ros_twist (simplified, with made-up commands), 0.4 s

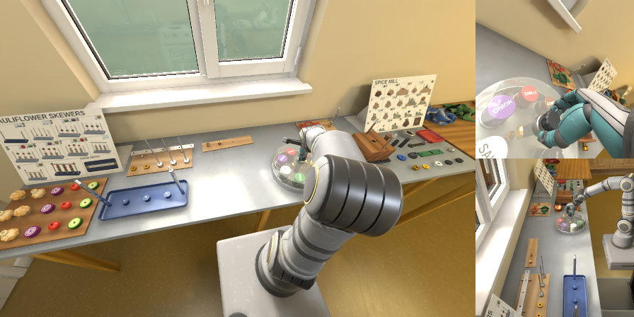R 410 -226 124, -1 0 -100, 68 -74 -1, 38, tips 13 14 104, 18 65 105, 4 64 105. Base. Camera 15 143 635, 64 -13 -75, -20 -98 0

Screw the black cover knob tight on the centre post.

twist: {linear: {x: 0.002, y: 0.000, z: -0.001}, angular: {x: 0.01, y: 0.01, z: 1.08}}
gripper: {position: 0.038}
thumb: {thumb_x: 0.000, thumb_y: 0.000, thumb_z: 0.000}
index: {index_x: 0.000, index_y: 0.000, index_z: 0.000}
middle: {middle_x: 0.000, middle_y: 0.000, middle_z: 0.000}
cmd_vel: {linear: {x: 0.000, y: 0.000}, angular: {z: 0.000}}
